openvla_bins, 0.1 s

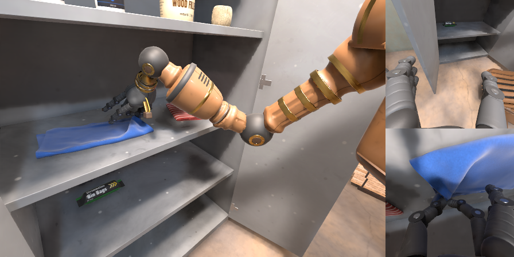R -207 -53 637, -46 50 73, -81 11 -58, 0, tips 0 -14 145, 23 76 145, 0 2 141, -23 87 141. L -8 479 13, -41 -3 91, 91 -13 40, 126, tips 0 76 145, 23 -74 147, 0 -74 147, -23 -74 147. Camera 1074, 7 -89 -46

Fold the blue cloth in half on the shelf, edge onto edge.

130 132 132 119 127 127 0 128 128 128 128 128 128 128 128 128 128 126 129 128 128 128 128 128 128 255 128 128 128 128 128 128 128 128 128 128 128 128
